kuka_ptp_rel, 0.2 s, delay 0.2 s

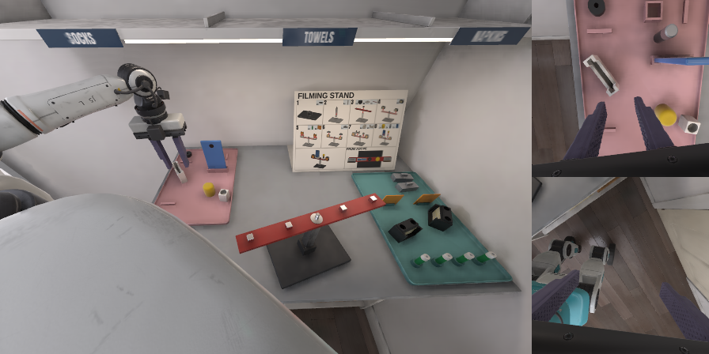R joints 119 65 -90 126 -55 108 65, 281 -264 1108, -17 0 -99, 2 -100 0, 128. L joints 96 102 -93 103 -91 93 -132, 308 565 968, 1 1 -100, 73 -68 0, 45. Torso joints 388. Base. Head 38 45. Camera 134 50 1359, 56 44 -71, 62 -79 0

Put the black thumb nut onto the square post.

R: PTP_REL {A1 0.03, A2 0.10, A3 0.03, A4 0.08, A5 0.02, A6 0.01, A7 0.00}
L: PTP_REL {A1 -1.35, A2 -3.78, A3 -0.60, A4 -8.26, A5 0.29, A6 -1.68, A7 -3.26}
